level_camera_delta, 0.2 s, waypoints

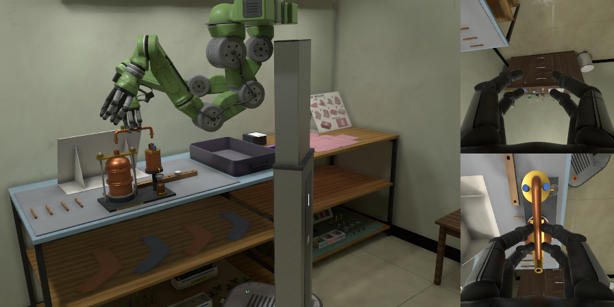R -441 352 1757, 0 100 1, 56 0 -83, 7, tips 18 -11 146, 18 13 147, -18 13 146, -18 -10 146. L -390 214 1280, -52 82 -24, 42 0 -91, 45, tips 18 31 146, 18 -31 147, -18 -31 147, -18 31 146. Base. Camera 1454, -1 26 96, 100 4 0

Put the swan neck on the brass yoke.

R499515496499500501493t500513494i500480491m500483492r500517492 L501500501500500500501t500501500i500500500m500500500r500500500
